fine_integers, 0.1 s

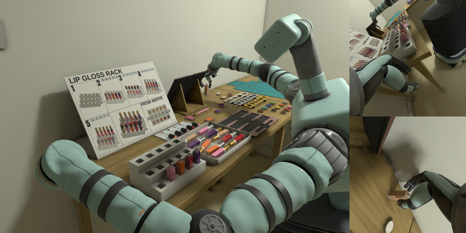R 656 -669 62, -6 -34 -94, 99 -17 0, 34, tips 12 16 104, 18 63 105, 3 62 105. L 543 402 35, -14 0 -99, 0 100 0, 35, tips 13 -16 105, 18 -63 106, 3 -63 106. Base. Camera 225 791 466, 37 -85 -37, -92 -40 0
65640,-66856,6201,22091,18670,-3873,3382,1247,1600,10424,1795,6260,10526,342,6224,10547,54283,40158,3544,-10,-30050,-44,3488,1259,-1569,10461,1786,-6303,10550,329,-6331,10558,0,0,0

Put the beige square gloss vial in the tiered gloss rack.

65675,-66922,6196,22152,18610,-3902,2497,1248,2011,10424,1795,5739,10526,342,5653,10548,54289,40163,3532,-10,-30047,-39,3519,1272,-1545,10462,1781,-6326,10547,332,-6392,10554,0,0,0
